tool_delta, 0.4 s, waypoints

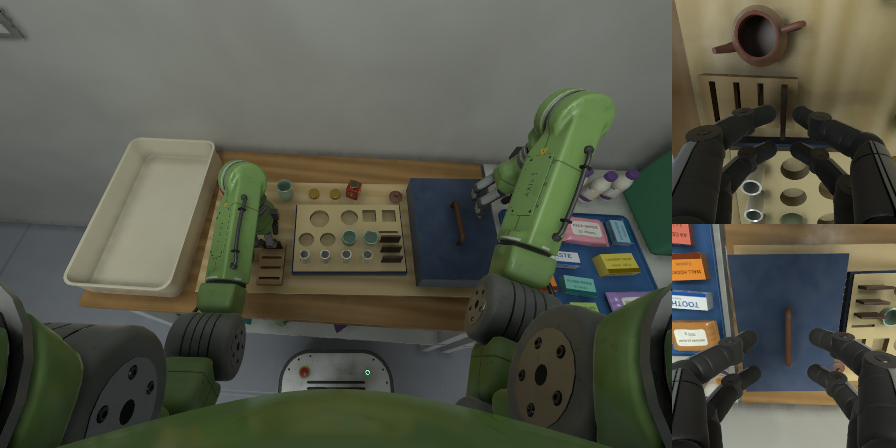R 351 579 350, 0 100 0, -100 0 0, 43, tips 18 -30 147, 18 30 147, -18 30 147, -18 -30 147. L -186 751 360, 0 100 0, 0 0 100, 13, tips 18 14 146, 18 -14 146, -18 -14 146, -18 14 146. Base. Head 0 62. Camera 859, 0 88 47, 100 0 0

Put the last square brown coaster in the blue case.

R500500500500500500501t500500500i500501500m500501500r500501500 L500500533500501501499t500500500i500500500m500500500r500500500 B500500500
